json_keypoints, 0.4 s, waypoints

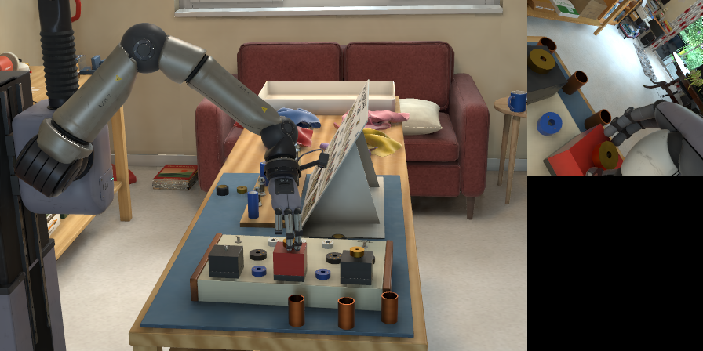R 521 -165 123, 0 -2 -100, 18 -98 2, 34, tips 12 16 104, 20 63 105, 6 63 105, -9 34 56. Base. Camera 664 -1568 718, -13 94 -31, 99 13 -3
{"arm": {"points": [521.6, -163.2, 243.5, 516.4, -138.6, 123.0, 526.1, -192.2, 124.0], "thumb": [12.3, 15.7, 104.1], "index": [20.2, 62.9, 105.5], "middle": [5.6, 62.6, 105.0], "ring": [-8.7, 34.1, 55.7]}, "base": [0.0, 0.0, 0.000]}

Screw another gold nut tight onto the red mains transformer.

{"arm": {"points": [519.6, -162.8, 243.9, 515.9, -144.0, 123.6, 522.3, -185.7, 124.3], "thumb": [12.3, 20.2, 104.2], "index": [20.3, 55.0, 105.7], "middle": [5.6, 56.4, 105.1], "ring": [-7.7, 34.1, 55.7]}, "base": [-0.1, 0.1, 0.000]}
